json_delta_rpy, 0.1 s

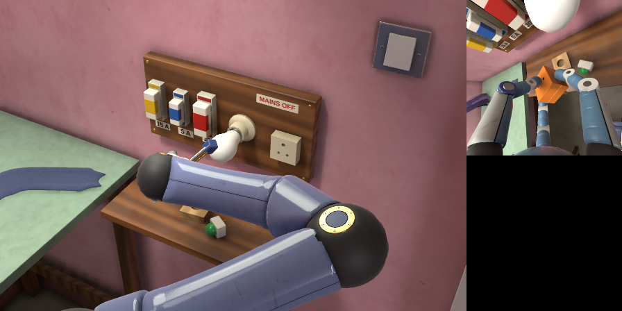R 524 139 966, 69 32 -65, -50 -43 -75, 33, tips 0 -13 147, 28 11 149, -27 13 150. Camera -210 -335 1672, 72 35 -60, 43 -90 0

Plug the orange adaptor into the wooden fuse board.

{"arm": {"position": {"x": 0.1, "y": -6.5, "z": 2.7}, "rotation": {"roll": -4.9, "pitch": -1.3, "yaw": 3.9}, "grip": 0.13}}
